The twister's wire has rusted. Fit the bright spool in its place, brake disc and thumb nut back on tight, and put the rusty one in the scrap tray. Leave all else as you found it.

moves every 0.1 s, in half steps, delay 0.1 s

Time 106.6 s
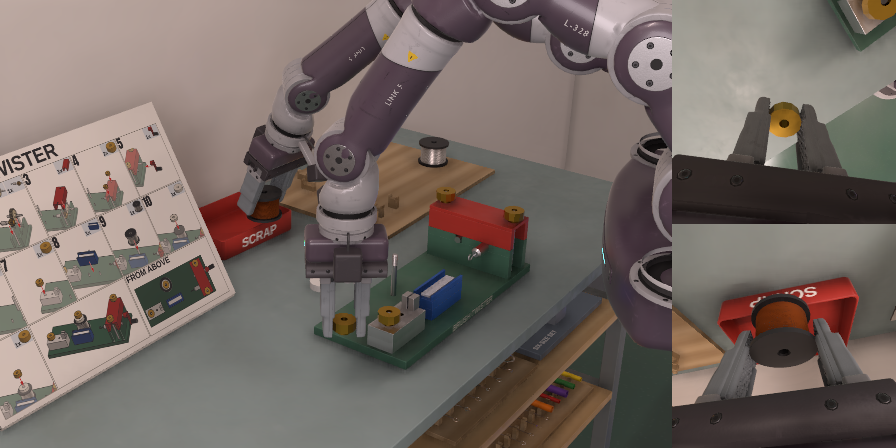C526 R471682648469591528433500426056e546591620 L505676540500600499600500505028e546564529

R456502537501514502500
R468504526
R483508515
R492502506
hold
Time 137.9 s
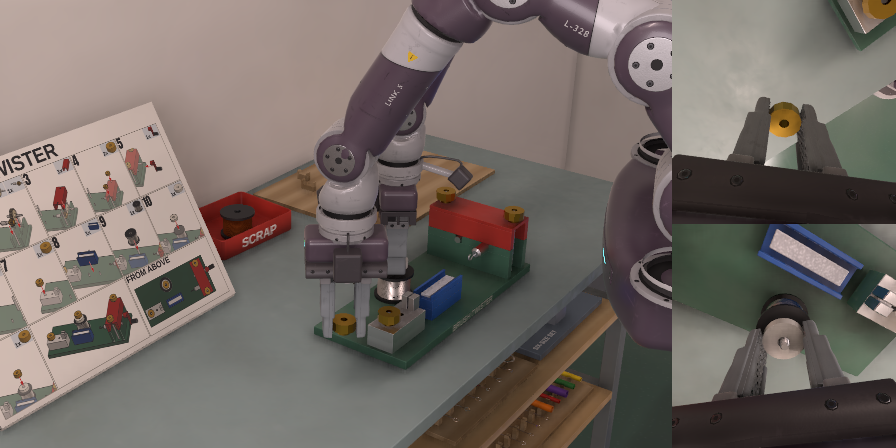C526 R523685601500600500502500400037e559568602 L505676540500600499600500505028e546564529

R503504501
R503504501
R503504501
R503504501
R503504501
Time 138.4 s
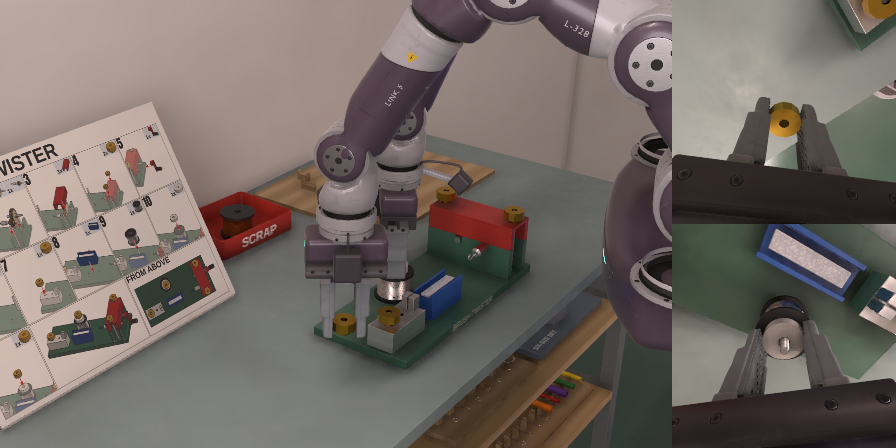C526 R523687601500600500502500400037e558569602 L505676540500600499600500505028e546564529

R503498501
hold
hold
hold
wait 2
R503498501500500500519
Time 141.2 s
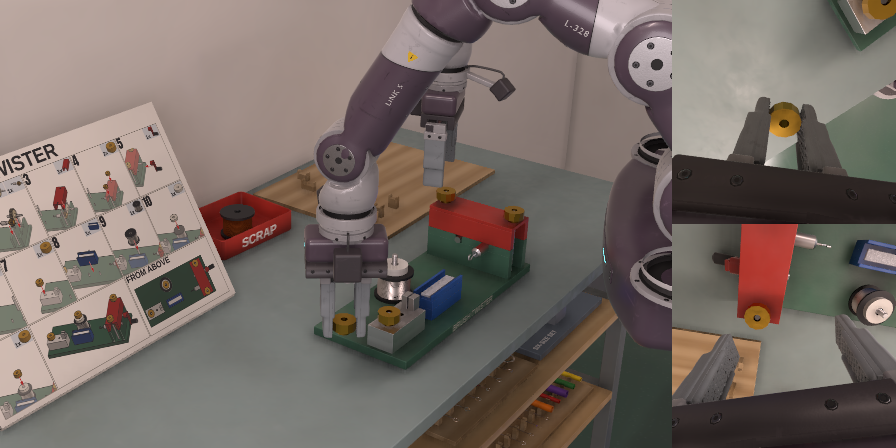C526 R541661633500600500473499404094e582549618 L505676540500600499600500505028e546564529

R544496563502518499500
R542496564502516499500
R540496565502516499500
R539498566502516499500
R539498566502516499500
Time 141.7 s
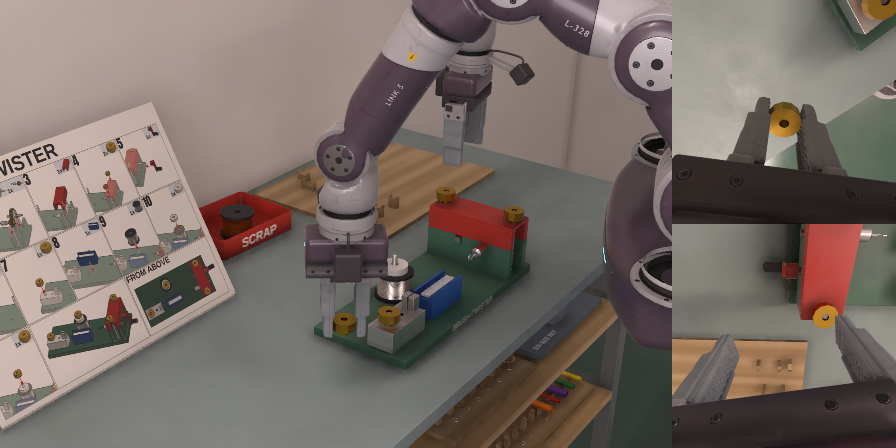C526 R552660650499600500458499409094e588548625 L505676540500600499600500505028e546564529

R538498564502516499500
R537498562502518499500
R532498553502514499500
R526498539502510499500
R518498523502506499500
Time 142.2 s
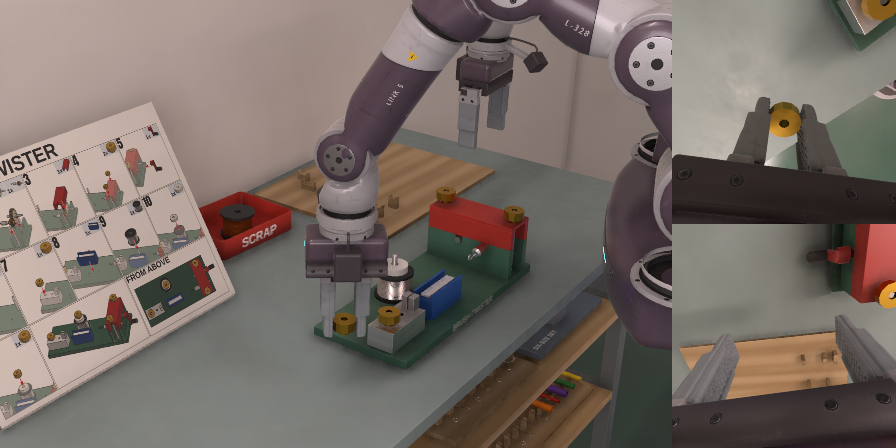C526 R561660666499600500446499416094e592549633 L505676540500600499600500505028e546564529

hold
hold
hold
hold
L506492513
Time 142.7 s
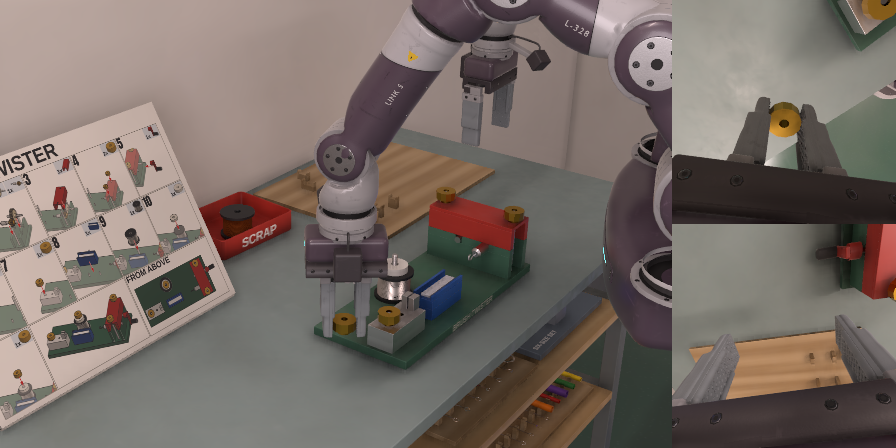C526 R562660668500600500445500417094e593549635 L505676540500600499600500505028e546564529

L510488529
L516482546
L520480559502500499500
L522478563504500498500
L521478566
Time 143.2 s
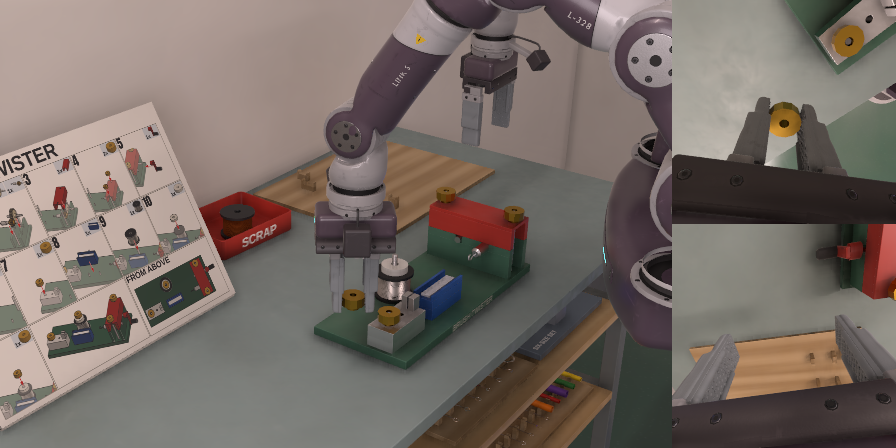C526 R562660668500600500445500417094e593549635 L508673552500600499600500505028e549563533

L521484566
L522492567
L524496568
L524498568
L523496566
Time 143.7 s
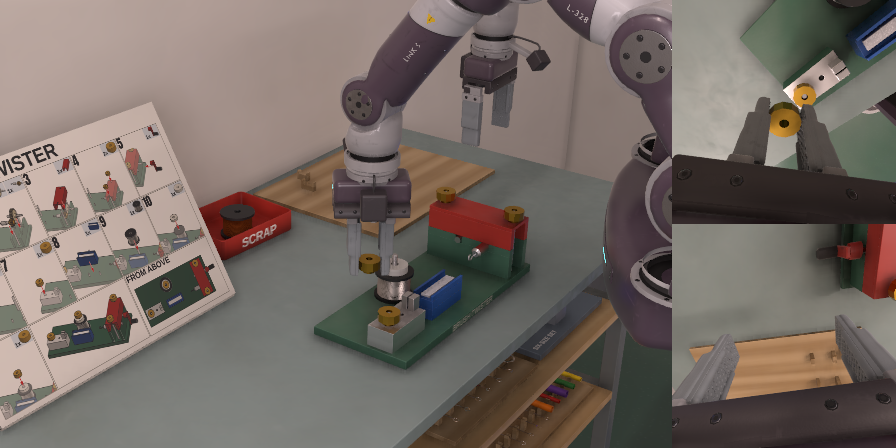C526 R562660668500600500445500417094e593549635 L513670570500600499600500505028e553563542

L521496566
L521498566
L523502565
L523500565
L523502562
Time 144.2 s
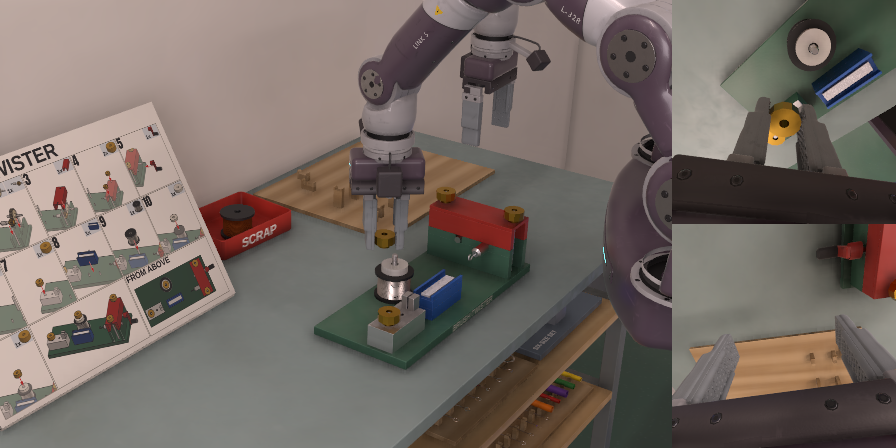C526 R562660668500600500445500417094e593549635 L520670590500600499600500505028e557567554

L521512557
L516524548
L510528529
L504526509
L504514498
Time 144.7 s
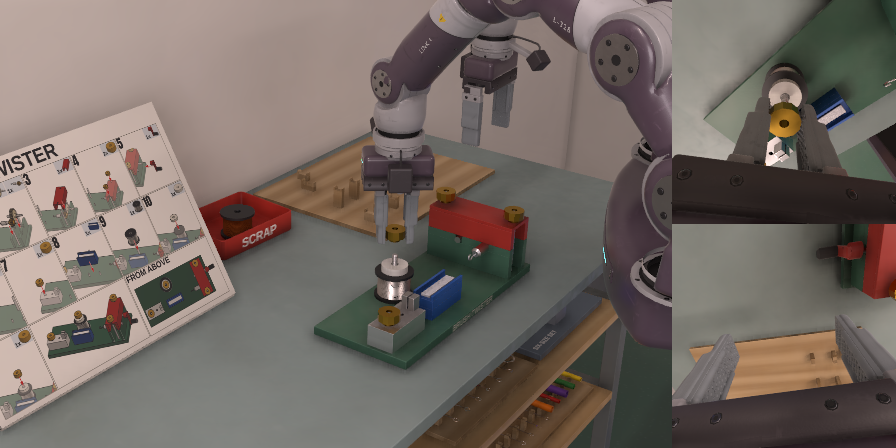C526 R562660668500600500445500417094e593549635 L523675601500600499600500505028e557572561

hold
L501498497
hold
hold
L502502495
L503508492
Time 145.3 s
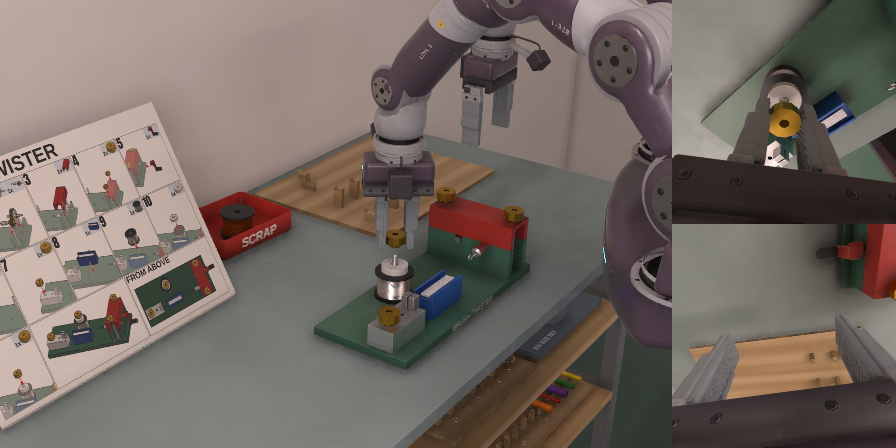C526 R562660668500600500445500417094e593549635 L523677601500600500600500505028e557573561

L502510495
L503508496
L501506497501500502500
L501506497
L501504497
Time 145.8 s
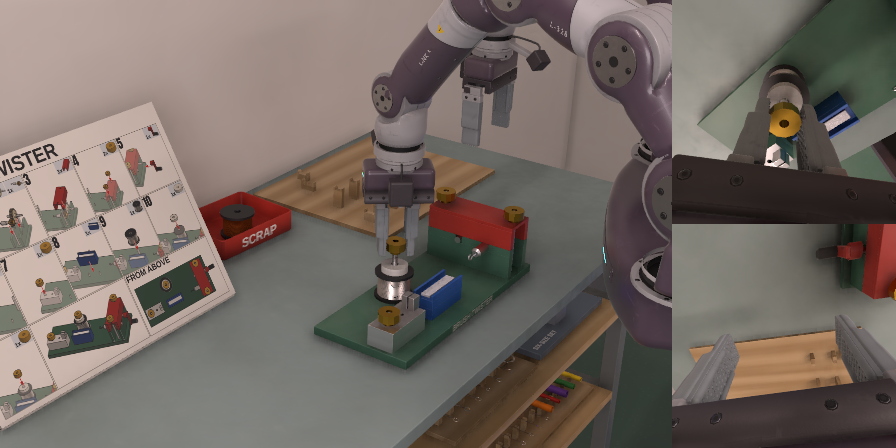C526 R562660668500600500445500417094e593549635 L523679600500600500600500505028e556574562

L501504497
L501504497
L501504497
L503506496
L503506496
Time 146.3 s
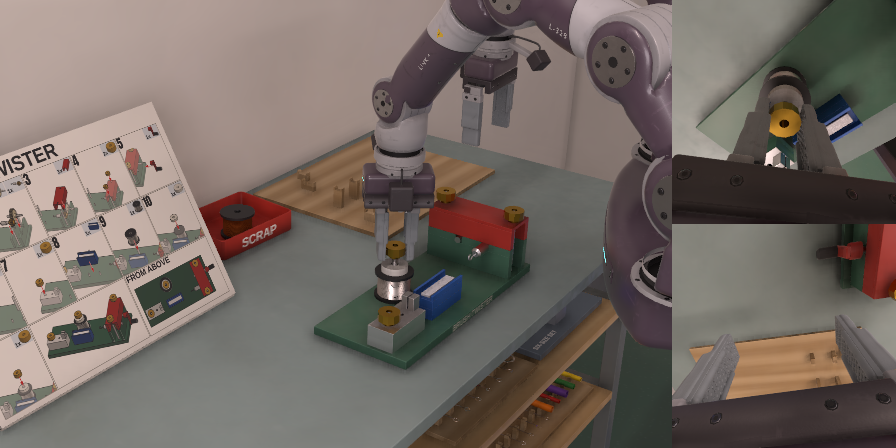C526 R562660668500600500445500417094e593549635 L523681600500600500600500505028e556575562

L503504496
L501504497
L500504496
L502504495
L501498497
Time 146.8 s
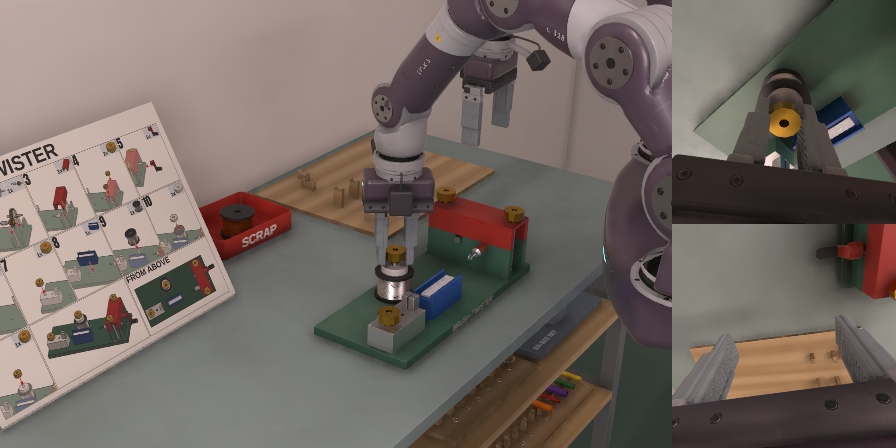C526 R562660668500600500445500417094e593549635 L523683600500600500600500505028e556576562

hold
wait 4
L502498495500502500500
L502500495500508500500
L502500495500518500500
L502502495500528500500
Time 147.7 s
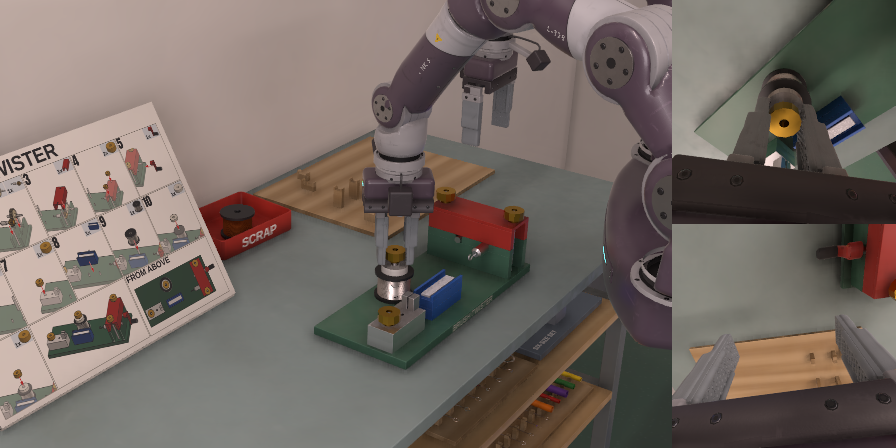C526 R562660668500600500445500417094e593549635 L523683600500600500600500503028e556576562

L502502495500538500500
L502502495500552500500
L502502495500564500500
L502502495500574500500
L502500495500582500500
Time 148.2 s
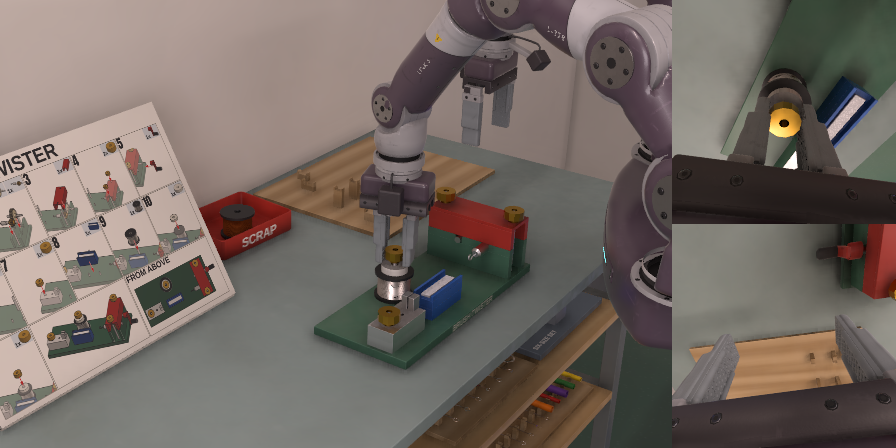C526 R562660668500600500445500417094e593549635 L523683600500600500593500463028e555576562

L502500495500590500500
L502502495500594500500
L502502495500594500500
L502502495500594500500
L502500495501594502500
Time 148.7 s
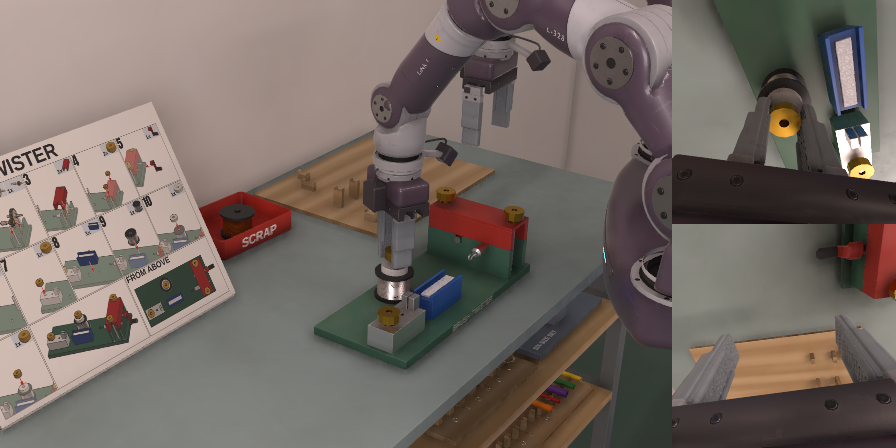C526 R562660668500600500445500417094e593549635 L523683600500600500536500407028e555577562

L502502495501594502500
L502502495500594500500
L504502494500592500500
L504500494500586500500
L504502494500576500500
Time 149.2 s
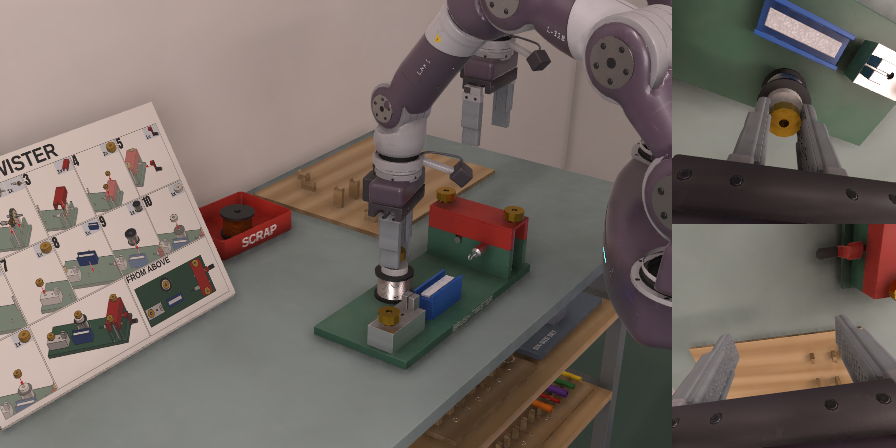C526 R562660668500600500445500417094e593549635 L523683601500600501453501412028e555577562

L504502494498562501500
L502502495500546500500
L501502493500524500500
hold
hold
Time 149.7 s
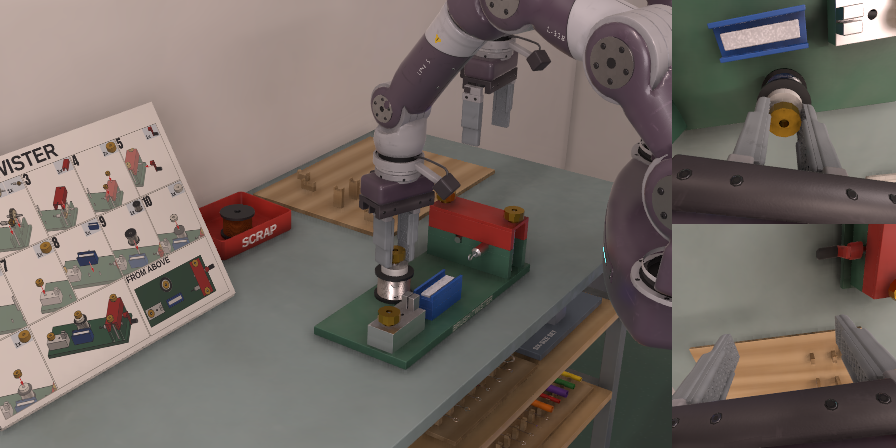C526 R562660668500600500445500417094e593549634 L523683601500600501417500445028e555577562

L501502493498502501506
hold
hold
L501502493500500500500
hold
hold
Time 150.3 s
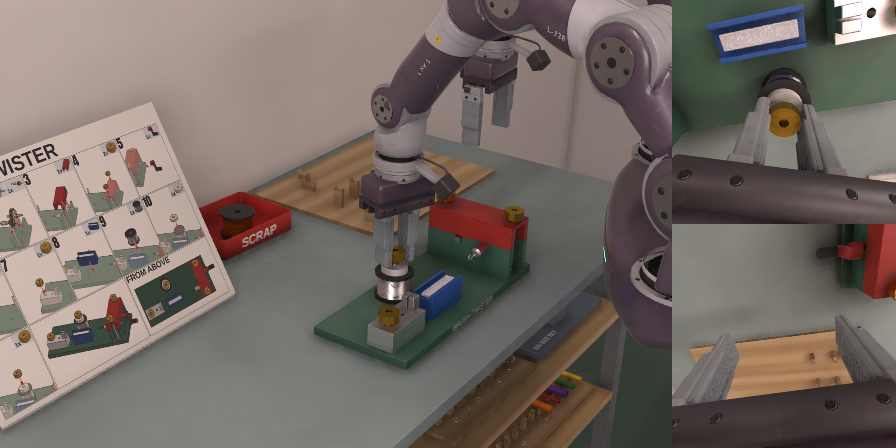C526 R562660668500600500445500417094e593549634 L523683601500600501416500445029e555577562

hold
L502502495500504500500
L502502495500516500500
L501502493500526500500
L501502493498530501500
L501502493498532501500
L501502493500532500500
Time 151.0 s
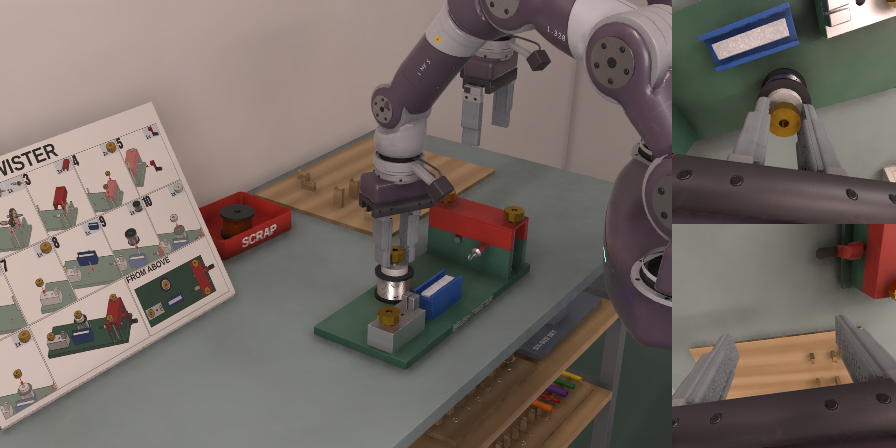C526 R562660668500600500445500417094e593549635 L523683601500600501409500459029e555577562

L501502493500532500500
L501502493498532501500
L501502493498532501500
L501502493498530501500
L501502493498532501500
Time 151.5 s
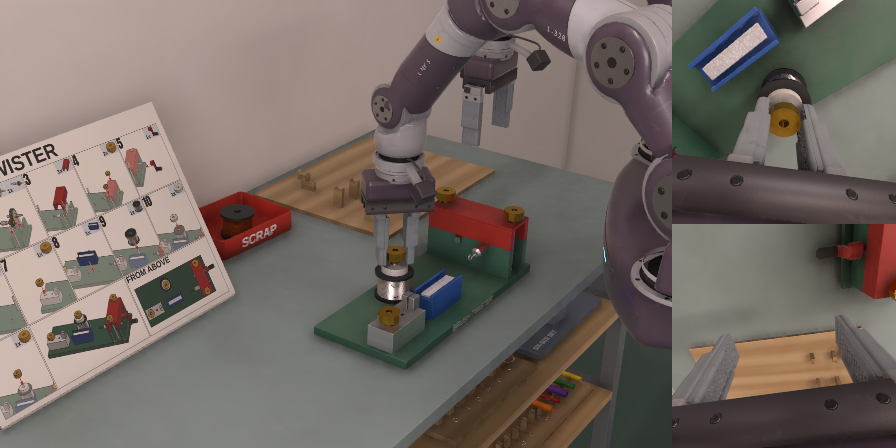C526 R562660668500600500445500417094e593549634 L523683601500600501401500488029e555577562

L501502493498532501500
L501502493498532501500
L501502493498532501500
L501502493500532500500
L501502493500532500500
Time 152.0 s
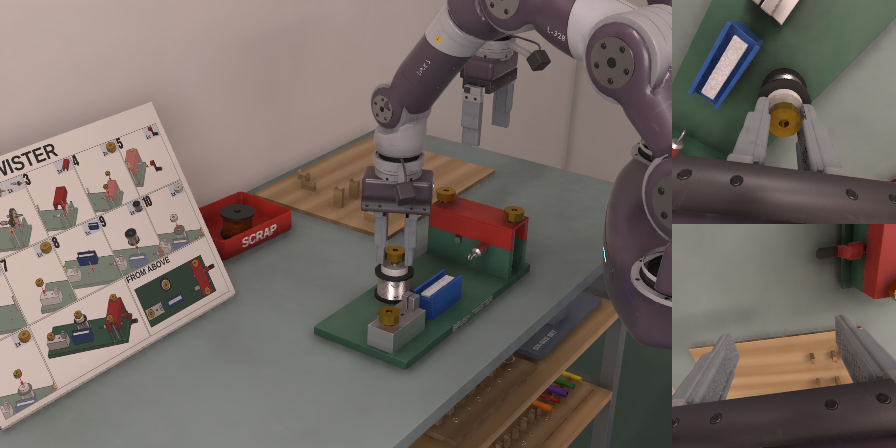C526 R562660668500600500445500417094e593549634 L523683601500600501401500516029e555577562

L501502493498532501500
L501502493498532501500
L501502493498528501500
L501502493498516501500
hold
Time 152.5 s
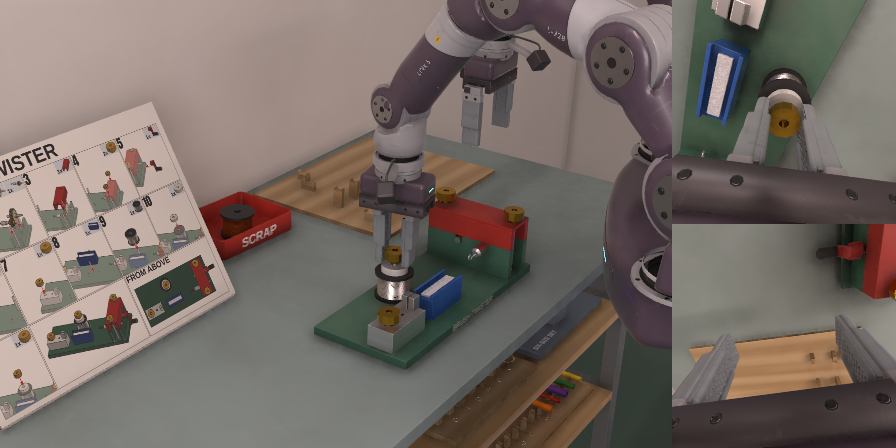C526 R562660668500600500445500417094e593549634 L523683601500600501410500543029e555577562

hold
L501502493500508500500
L501502493500536500500
L501502493498560501500
L501502493498570501500
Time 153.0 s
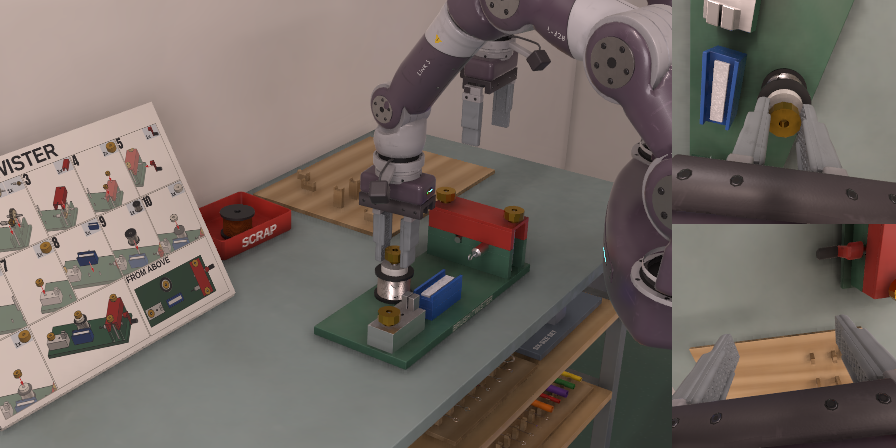C526 R562660668500600500445500417094e593549634 L523683601501600501416500555029e555577562

L501502493498572501500
L501502493501572502500
L501502493501572502500
L501502493498572501500
L501500493498572501500
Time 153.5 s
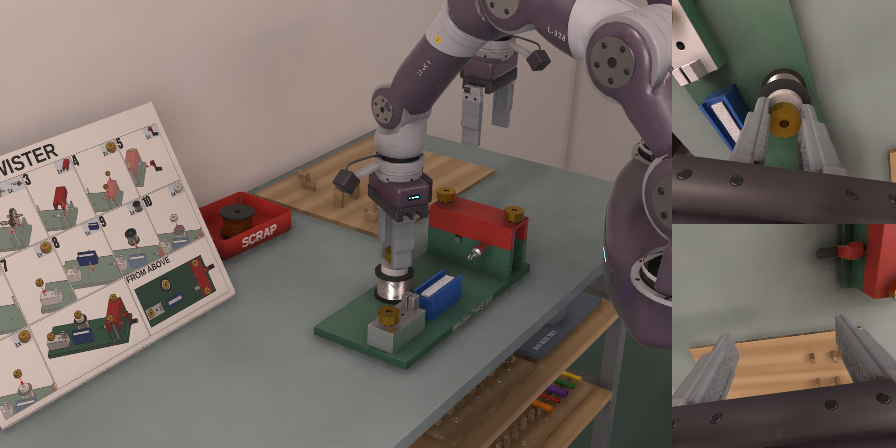C526 R562660668500600500445500417094e593549634 L523683601500600501468499595029e555577562

L501500493498572501500
L501502493498570501500
L501502493498552501500
hold
hold
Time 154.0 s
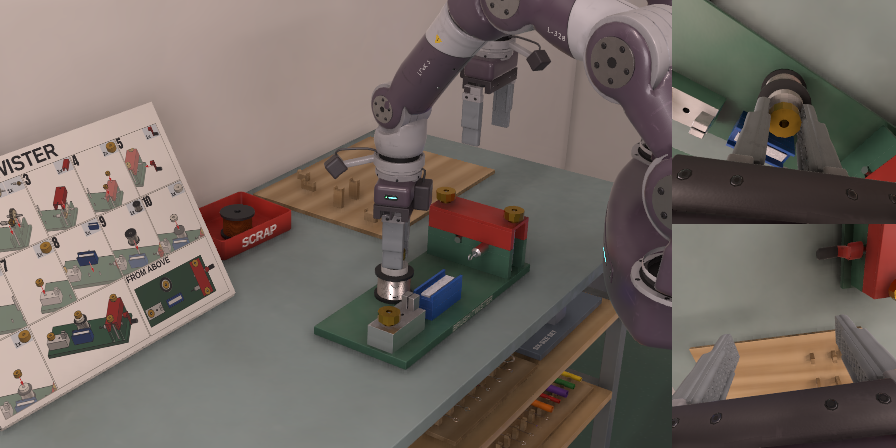C526 R562660668500600500445500417094e593549634 L523683601500600500527500596029e555577562

L501498497500500500516
hold
hold
hold
hold
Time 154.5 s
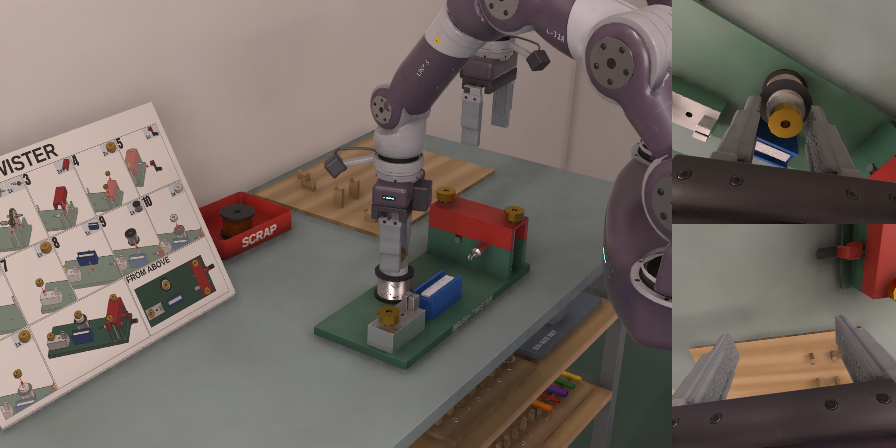C526 R562660668500600500445500417094e593549634 L523683600500600500529499596045e555577562

hold
L501498497500498500500
L501498497500464500500
L502498499500416500500
L502498499500388500500
